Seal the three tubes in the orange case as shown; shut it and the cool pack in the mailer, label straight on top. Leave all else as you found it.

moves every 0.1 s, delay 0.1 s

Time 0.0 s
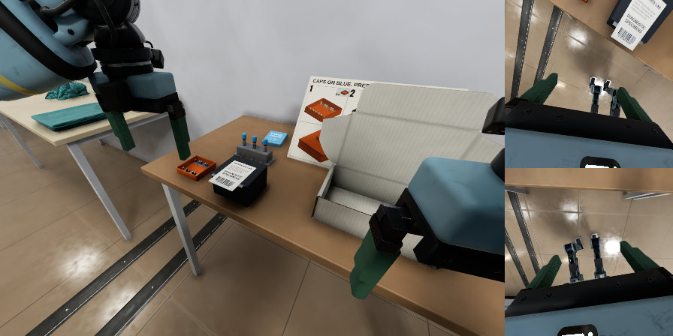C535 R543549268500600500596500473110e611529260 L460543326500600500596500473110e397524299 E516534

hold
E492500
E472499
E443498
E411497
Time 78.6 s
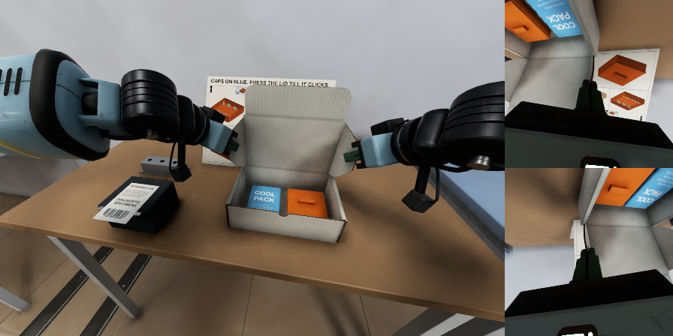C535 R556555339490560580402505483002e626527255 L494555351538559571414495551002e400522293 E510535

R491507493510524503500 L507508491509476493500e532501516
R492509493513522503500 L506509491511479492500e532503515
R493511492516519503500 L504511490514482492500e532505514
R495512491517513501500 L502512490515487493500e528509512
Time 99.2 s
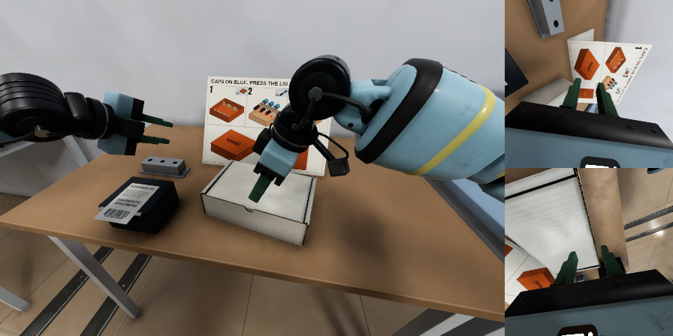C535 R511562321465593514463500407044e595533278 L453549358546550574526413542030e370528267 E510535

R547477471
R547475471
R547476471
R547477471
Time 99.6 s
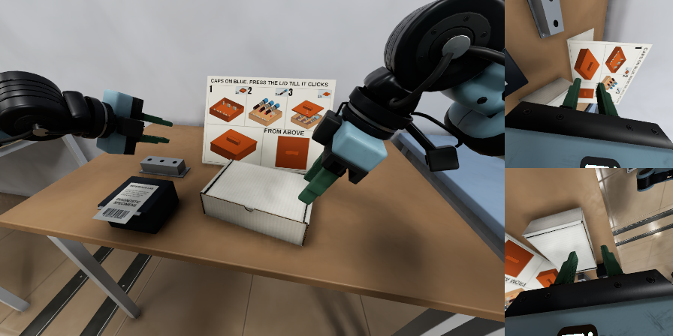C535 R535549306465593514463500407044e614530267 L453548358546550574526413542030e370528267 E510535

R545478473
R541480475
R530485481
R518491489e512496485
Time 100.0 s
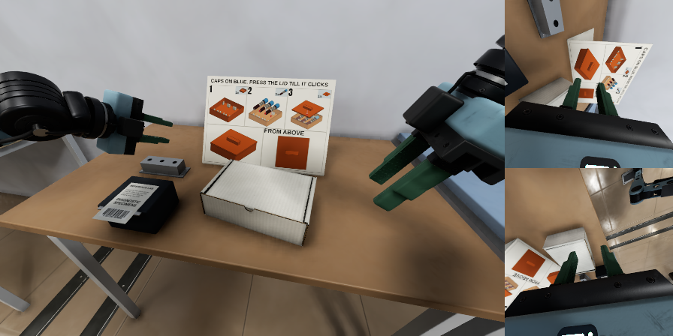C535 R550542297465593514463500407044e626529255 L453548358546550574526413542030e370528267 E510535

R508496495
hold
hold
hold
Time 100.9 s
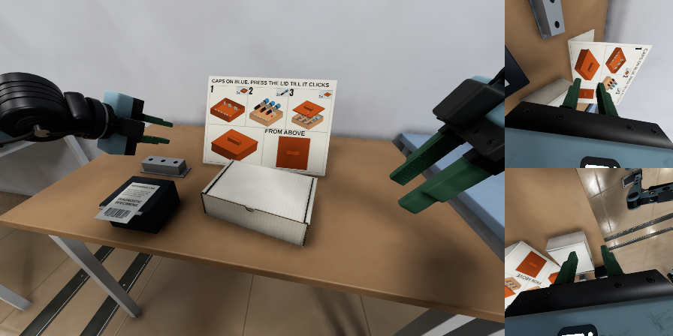C535 R551541296466593513463500407044e627528253 L453549358546550574526413543030e370528266 E510535

B488478544
B486472555
B484469562
B483468564
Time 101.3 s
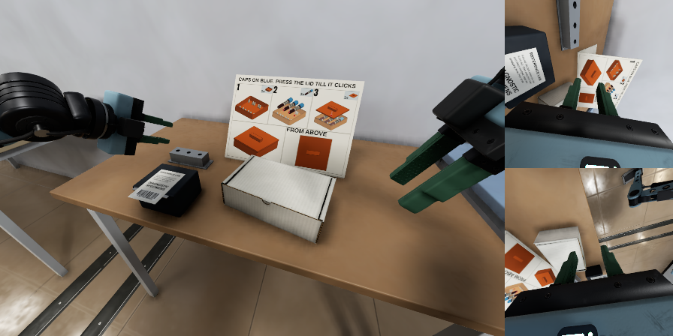C535 R551541296466593513463500407044e627528253 L453548358546550574526413542030e370528267 E510535

B484469562
B486472556
B488477547
B491483534
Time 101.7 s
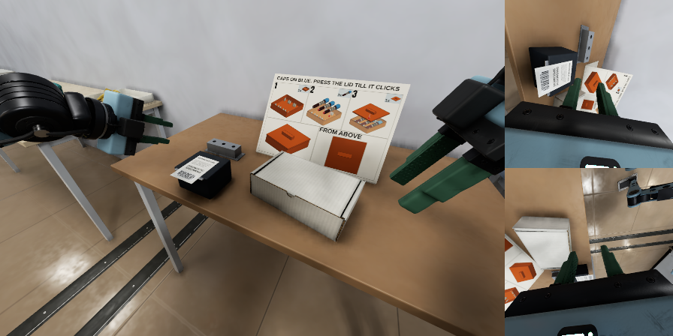C535 R551541296465593513463500407044e627529253 L453548358546550574526413542030e370528269 E510535

B495491519
hold
hold
hold
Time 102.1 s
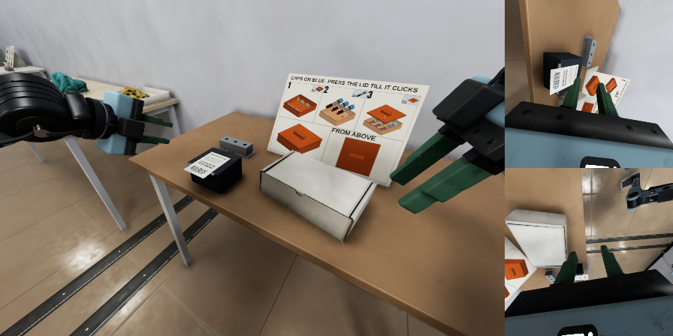C535 R551541296466593513463500407044e627528253 L453549358546550574526413542030e370528266 E510535

hold
hold
hold
hold
R497500486 L504511495e498507500
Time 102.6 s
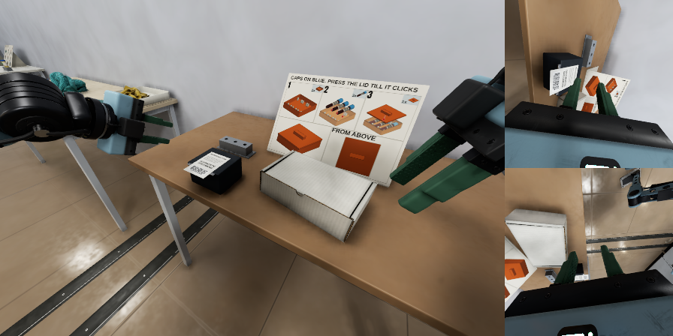C535 R551541296466593513463500407044e627528253 L453549358546550574526413542030e370528267 E510535

R494499473 L508523489e497516501
R494499472 L512535482e496522501
R495500478 L514543479e497520501
R497500488 L513540480e499512501
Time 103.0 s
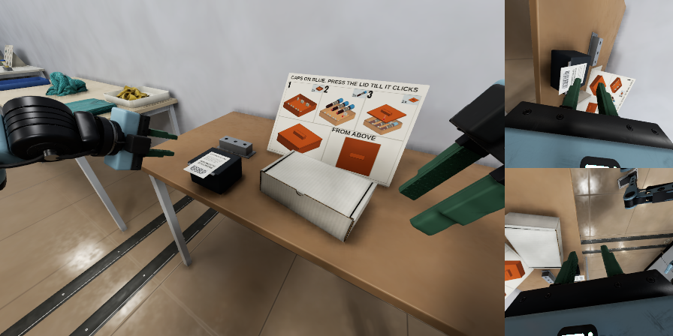C535 R549541286466593514463500407044e629527250 L457560352546550574526413542030e369536267 E510535

L511531484e499509502
L508522489
L504513493499501500500
L502506497
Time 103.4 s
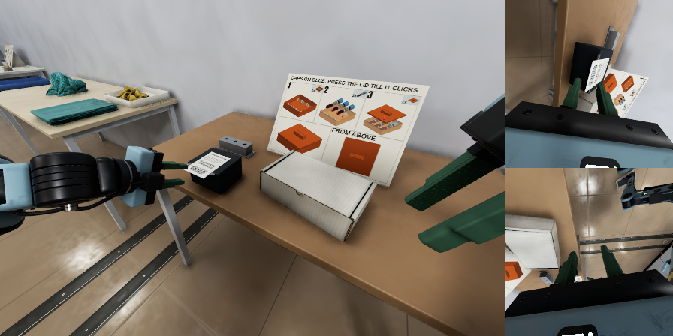C535 R549541285466593513463500407044e629527250 L461573345546550573526413543030e369540268 E510535

R500500499
hold
hold
hold
hold
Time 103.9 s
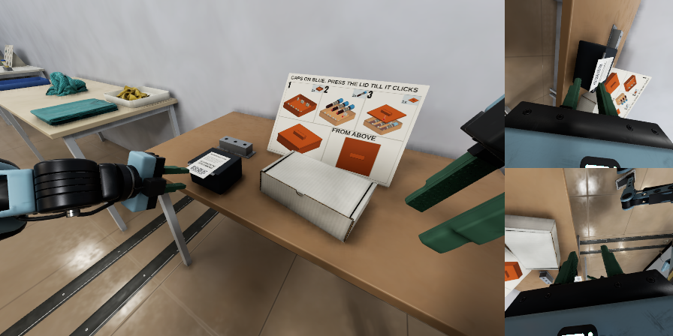C535 R549541284466593513463500407044e629527250 L461574345546550573527414543030e369540268 E510535

hold
L499499498
hold
L500499499
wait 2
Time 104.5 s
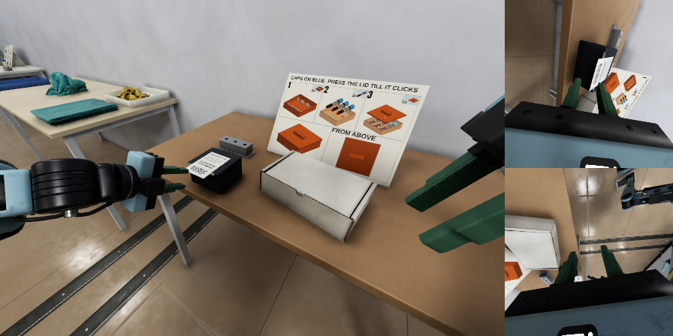C535 R549541284465593513463500407044e629527250 L461573345546550573527414543030e369540267 E510535

L504502509
L507503518
L509503519
L508501516
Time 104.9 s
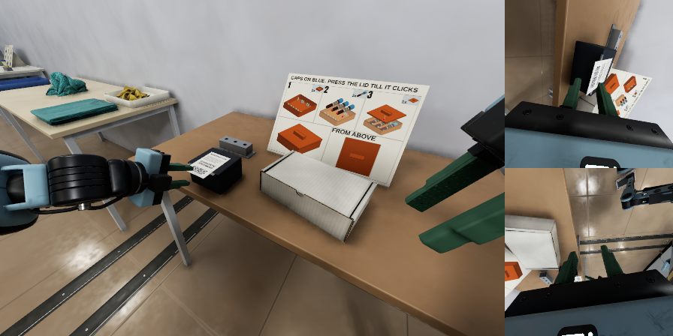C535 R549541284466593513463500407044e629527250 L464574351546550573527414543030e372539272 E510535

R500500500 L507498513
L507498511
L505499507
hold
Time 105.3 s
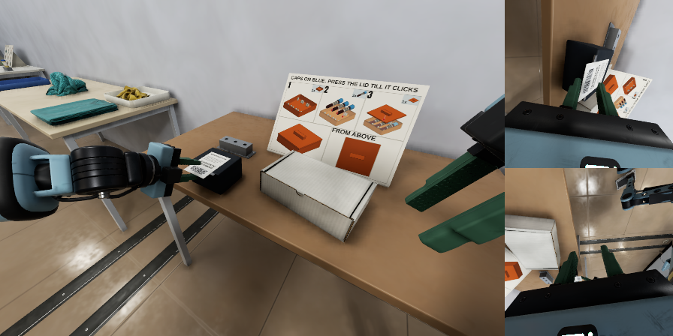C535 R549541284466593513463500407044e629527250 L467574356546550573527414543030e375538276 E510535

hold
hold
hold
L500500500500500500470
hold
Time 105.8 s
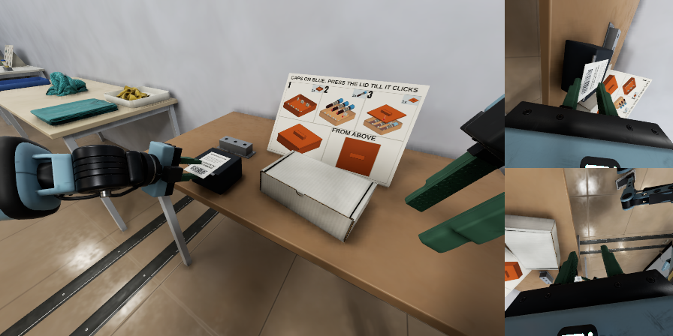C535 R549541284465593513463500407044e629527250 L467574356546550573527414543030e375539276 E510535

hold
hold
hold
hold
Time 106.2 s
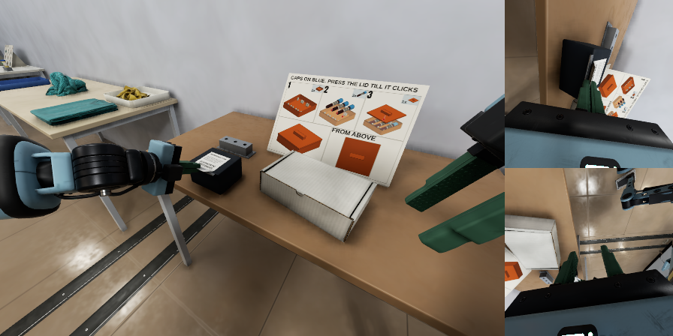C535 R549541284465593513463500407044e629527250 L467573356546549574526413542000e375538276 E510535

hold
L499502499
L499499499e500495500
Re500500500 L499492498e500491499
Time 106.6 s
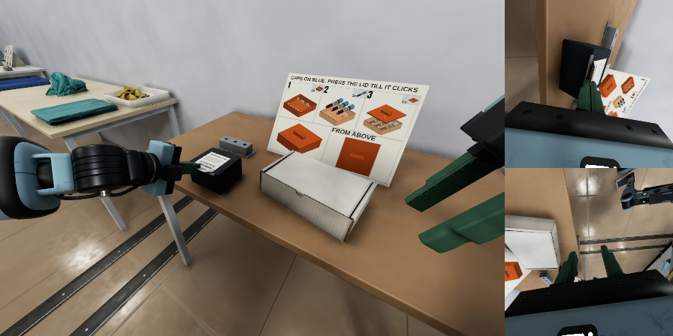C535 R549541284465593513463500407044e629528250 L467573356546550573526413542000e375538276 E510535

L499483498
L499476499
L501469501
L504465500
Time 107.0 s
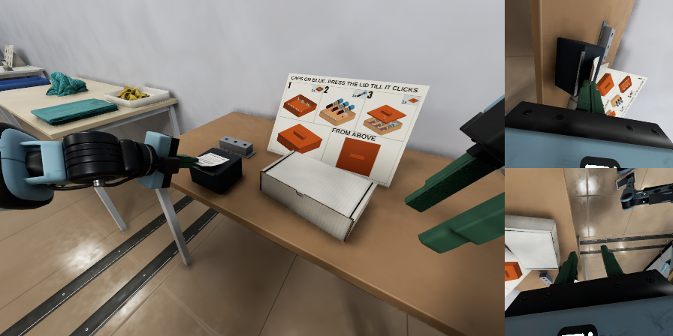C535 R549541284466593513463500407044e630528250 L467565356546550573526414543000e375534276 E510535

L510465498500501500500e506481502
L526475496500502500500
L544486495500503500500
L557495495500504500500
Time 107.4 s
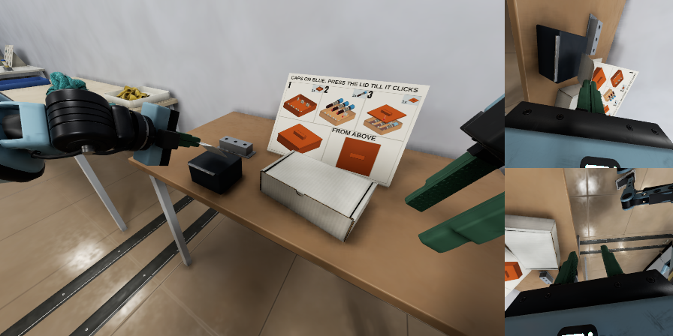C535 R549541284466593513463500407044e630528250 L475552354548550572527414542000e382526281 E510535

L562499495500504500500e542487531
L563501493500504500500e546488529
L562500492501504500500e548491526
L563500492501504500500e550493523
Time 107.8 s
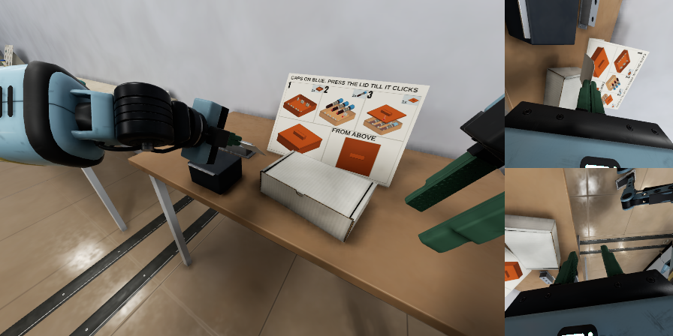C535 R549541284466593513463500407044e629528250 L506551351553550568531414540000e402521294 E510535

L563500493500504500500e551496520
L560501493500504500500e551498516
L555500494500504500500e547498511
L545500495500504500500e539497506
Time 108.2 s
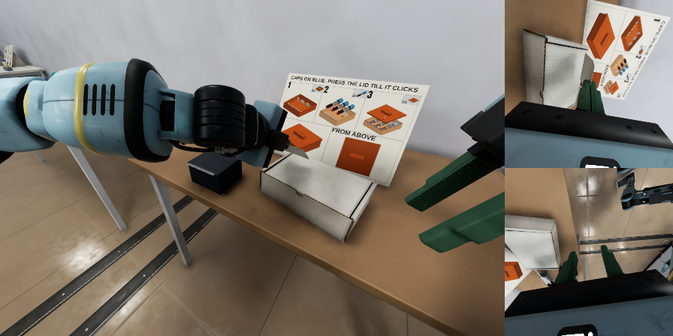C535 R549541284466593513463500407044e629528250 L533551348557551565533414538000e425520301 E510535

L534500496
L523499498501502499500
L514499499
L506500500
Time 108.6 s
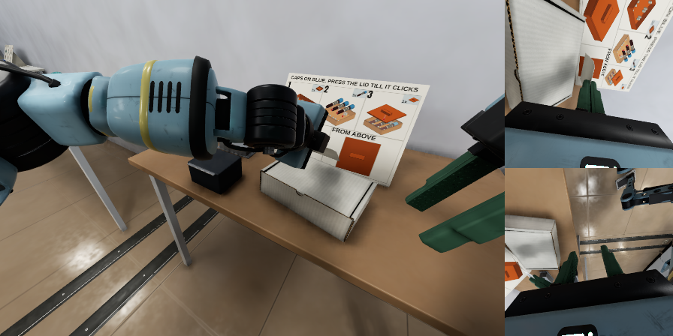C535 R549541284466593513463500407044e629527250 L543551347559550564534413537000e435519303 E510535

hold
hold
hold
L499511499
